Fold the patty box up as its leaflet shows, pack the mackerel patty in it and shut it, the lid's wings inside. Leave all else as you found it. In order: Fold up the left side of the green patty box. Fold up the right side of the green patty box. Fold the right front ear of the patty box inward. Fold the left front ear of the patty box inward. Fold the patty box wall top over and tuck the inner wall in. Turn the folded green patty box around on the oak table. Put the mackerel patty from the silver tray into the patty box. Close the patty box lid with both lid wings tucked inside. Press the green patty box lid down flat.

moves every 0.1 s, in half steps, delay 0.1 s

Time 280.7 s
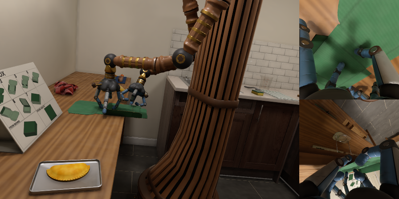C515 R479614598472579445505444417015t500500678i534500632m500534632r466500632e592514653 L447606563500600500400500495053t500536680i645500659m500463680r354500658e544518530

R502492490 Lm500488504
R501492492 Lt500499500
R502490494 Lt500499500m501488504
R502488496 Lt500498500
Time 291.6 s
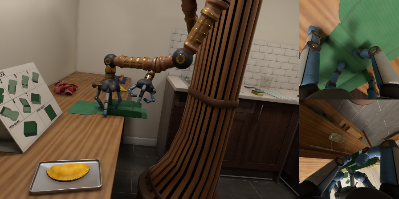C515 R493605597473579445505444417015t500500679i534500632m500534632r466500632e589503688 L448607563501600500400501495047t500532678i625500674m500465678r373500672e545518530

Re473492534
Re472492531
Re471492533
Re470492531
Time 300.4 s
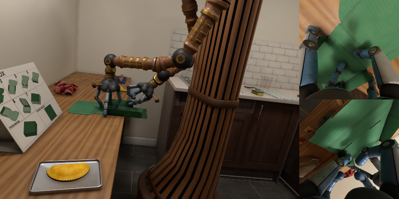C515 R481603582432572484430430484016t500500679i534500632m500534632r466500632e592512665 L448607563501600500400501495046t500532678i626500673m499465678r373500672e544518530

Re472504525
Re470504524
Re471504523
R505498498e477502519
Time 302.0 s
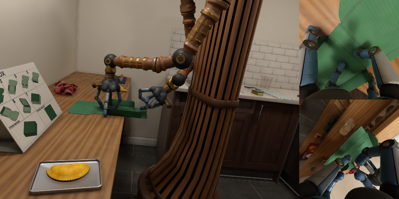C515 R502603563430571499429430499016t500500679i534500632m500534632r466500632e580518655 L448607563501600500400501495046t500532678i626500673m499466678r373500672e544518530

R523502440499514497500
R522500438501514498500
R520500432501514498500
R512502431501514498500
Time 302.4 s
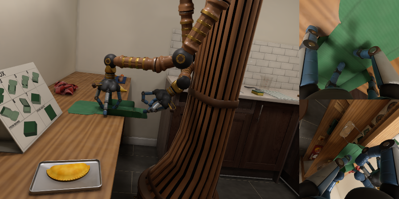C515 R507603550430571507429430507016t500500679i534500632m500534632r466500632e569523641 L448607563501600500400501495046t500532678i626500673m499465678r373500672e544518530

R500504437499516497500
R486504451499514497500
R467504469501508498500
R459504485
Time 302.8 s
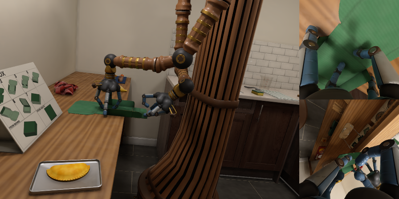C515 R505604538431571514431429514016t500500679i534500632m500534632r466500632e551525627 L448607563501600500400501495046t500532678i626500673m499465678r373500672e544518530

R460502496
R470500500499500497500 L507512499
R487500501
hold
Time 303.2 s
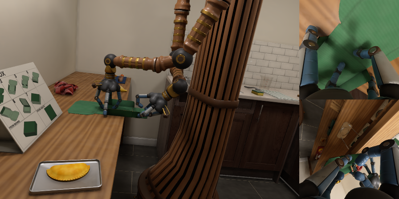C515 R498604537432572515430430515016t500500679i534500632m500534632r466500632e550525626 L448607563501600500400501495046t500532678i626500673m499466678r373500672e545518530

R502500501
hold
L504514500
hold
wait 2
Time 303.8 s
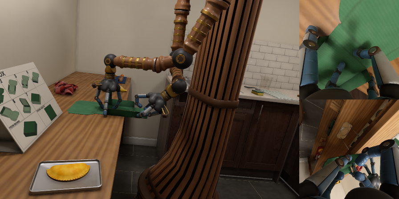C515 R497604537432572514430430515016t500500679i534500632m500534632r466500632e550525626 L448607563501600500400501495046t500531678i626500673m499466678r373500672e544518530

R498500504
R499500508
R498500510
R496500509
R498500510
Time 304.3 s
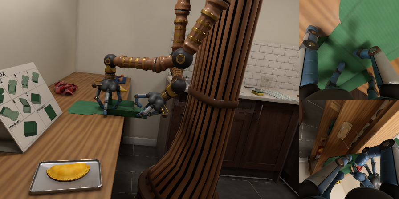C515 R497604538432572514430430515016t500500679i534500632m500534632r466500632e552525627 L448607563501600500400501495046t500531678i626500673m499465678r373500672e544518530

R502498512500498500500
R504498512
R502498512499498502500
R501498513499498502500t500501499
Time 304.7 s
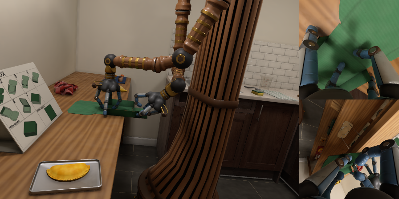C515 R496604540432572514429431514016t500499679i534500632m500534632r466500632e556525630 L448607563501600500400501495046t500531678i626500673m499465678r373500672e544518530

R501498513500496500500
R502498512
R499498513500498500500
R497500512
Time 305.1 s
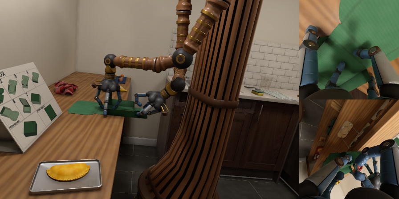C515 R496604543432572512429431513015t500500678i534500632m500534632r466500632e561525633 L448607563501600500400501495046t500531678i626500673m499465678r373500672e544518530

R497500512499496502500
R495498511
R498498510500498500500
R495498511502498501500
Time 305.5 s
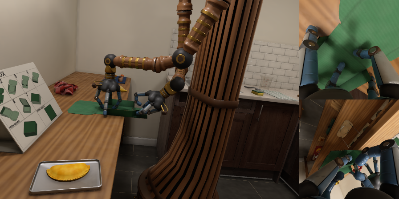C515 R496604545431572510429431511015t500500678i534500632m500534632r466500632e563524636 L448607563501600500400501495046t500531678i626500673m499465678r373500672e544518530

R495498511t500500501
R494498508500496500500
R494498508
R494498510499498502500
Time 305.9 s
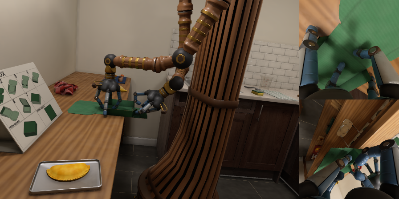C515 R494604547431572509429431509015t500500679i534500632m500534632r466500632e566524638 L448607563501600500400501495046t500531678i626500673m499465678r373500672e544518530

R492498508499496502500
R491498507
R491498507500498500500t500499500
R491498505500498500500
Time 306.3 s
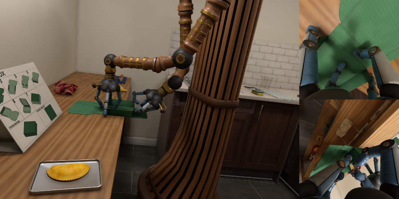C515 R492603549431572508429430508015t500500679i534500632m500534632r466500632e568523639 L448607563501600500400501495046t500531678i626500673m499465678r373500672e544518530

R490498504500498500500t500498500
R490498504500496500500t500499499
R490498502t500500499
R490500502500498500500t500501499
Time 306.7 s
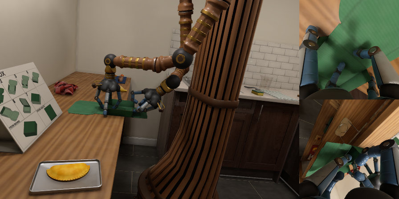C515 R490603550431572506428431507017t500498679i534500632m500534632r466500632e569523640 L448607563501600500400501495046t500531678i626500673m499465678r373500672e544518530

R489500500499498502500
R489498500499496502500
R489498500
R489500500500498500500
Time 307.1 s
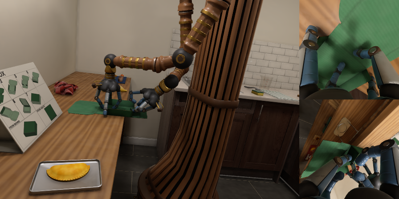C515 R487603550430572505429430505016t500499678i534500632m500534632r466500632e569523641 L448607563501600500400501495046t500531678i626500673m499465678r373500672e544518530

R490500498500498500500t500501500
R490500498500496500500
R491500496
R492500494500498500500t500501500
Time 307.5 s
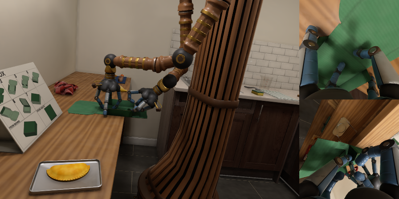C515 R485603549430572503428430503016t500499679i534500632m500534632r466500632e568523640 L448607563501600500400501495046t500531678i626500673m499465678r373500672e544518530

R492500494500498500500
R493500495
R495500496
R497500497
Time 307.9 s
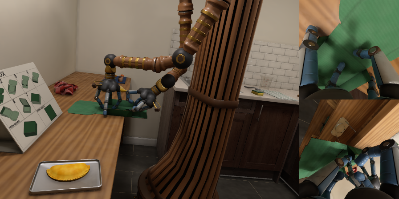C515 R483603548430572502428430503015t500500679i534500632m500534632r466500632e567523640 L448607563501600500400501495046t500531678i626500673m499465678r373500672e544518530

hold
hold
R515498506
R531496513
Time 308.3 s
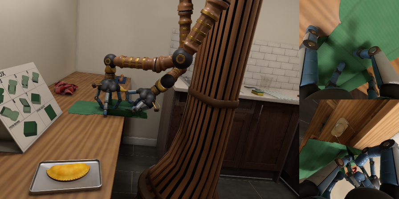C515 R483603548430572502428430503015t500500679i534500632m500534632r466500632e568523640 L448607563501600500400501495046t500531678i626500673m499465678r373500672e544518530

R548494525500494500500 L507512499
R558488533500490500500
R560490543499486502500
R556494547501482503500
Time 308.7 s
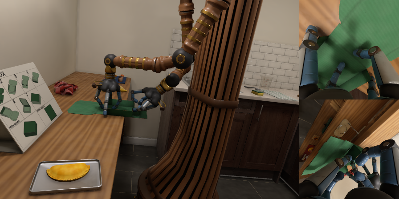C515 R492602552431572500428431500015t500500679i534500632m500534632r466500632e575521646 L448607563501600500400501495046t500532678i626500673m499466678r373500672e545518530

R551502554500478504500
R547508559498474506500 L504514500
R545514564500474506500
R544518566500474504500
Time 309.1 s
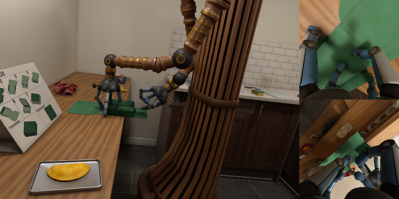C515 R504602565431571486431429487015t500500679i534500632m500534632r466500632e590512666 L448607563501600500400501495046t500532678i626500673m499466678r373500672e544518530

R542522565500472504500e513462583
R538522564498472506500
R534526560498474506500
R533530555498478506500
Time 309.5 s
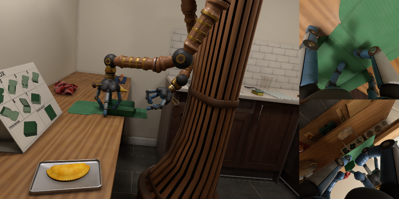C515 R513607579433568471437427473015t500500679i534500632m500534632r466500632e592504683 L448607563501600500400501494046t500531678i626500673m499466678r373500672e544518530

R532534553498478506500
R532540553498478506500
R531548550496478505500
R531556545497476503500e448498541
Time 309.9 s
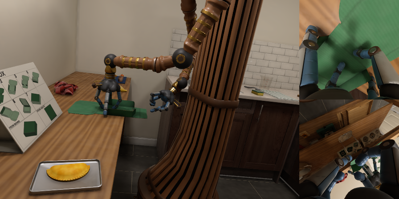C515 R520615590436565459445424465015t500500679i534500632m500534632r466500632e589499693 L448607563501600500400501494046t500531678i626500673m499466678r373500673e544518530

R529560545498476504500
R528558542498478504500
R523548533497482503500
R516536520497488501500
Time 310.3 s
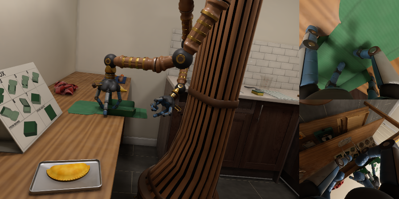C515 R526626599442563448453422458015t500500679i534500632m500534632r466500632e576501699 L448607563501600500400501494046t500531678i626500673m500466678r373500673e544518530

R508520508500494500500
hold
R503500499502500501500
hold
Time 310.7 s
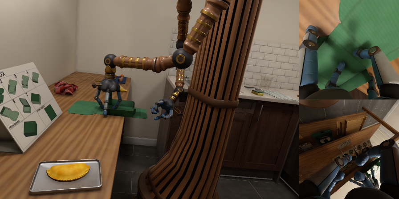C515 R528631601444561444457421457015t500500679i534500632m500534632r466500632e568502699 L448607563501600500400501494046t500531678i626500673m500466678r373500673e544518530

Rt500499501i500500501r500500501 L505512498
Rt500484507i508500516m500504513r492500516
Rt500448513i540500540m500524537r460500540
Rt500421507i583500537m500555545r417500537
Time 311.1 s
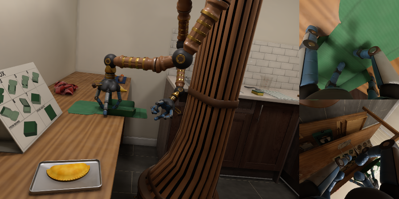C515 R528631601444561444457421456020t500496681i535500636m500535635r465500637e569502699 L448607563501600500400501495046t500531678i626500673m500466678r373500673e544518530

Rt500414493i595500510m500568530r405499510
Rt500444489i570500488r429499486
Rt500472491i535500483r465500482
Rt500489496m500508499r488500491
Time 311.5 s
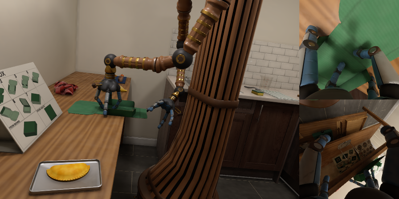C515 R528631601444561444457421456188t500398682i639500663m500605680r362500664e569502699 L448607563501600500400501495046t500531678i626500673m499466678r373500673e544518530

Ri504500496r495500496
hold
R499500497
R497510492
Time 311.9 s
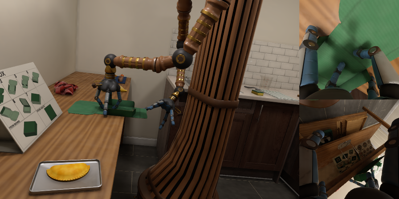C515 R528631601444561444457421456196t500391679i643500660m500610679r354500657e569502699 L448607563501600500400501495046t500531678i626500673m499466678r373500673e544518530

R493518486i503500497
R485524479i503500497
R478524475i503500497
R472516473i503500497
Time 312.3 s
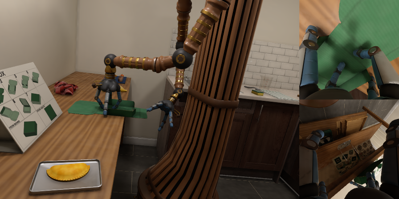C515 R526635599444561444457421457196t500390679i641500662m500610679r354500657e567505696 L448607563501600500400501495046t500531678i626500673m499466678r373500673e544518530

R469510476i503500497
R472504479i503500497
R479498487i503500497
R483488493
